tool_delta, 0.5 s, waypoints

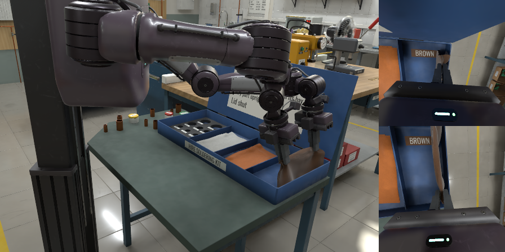R 304 438 832, 31 95 1, 59 -18 -78, 8. L 438 441 935, 19 98 -8, 60 -18 -78, 2. Base. Camera 562, 1 37 93, 100 -3 0

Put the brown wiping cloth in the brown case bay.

R491430539498500500496 L495431539498500500498 B500500500
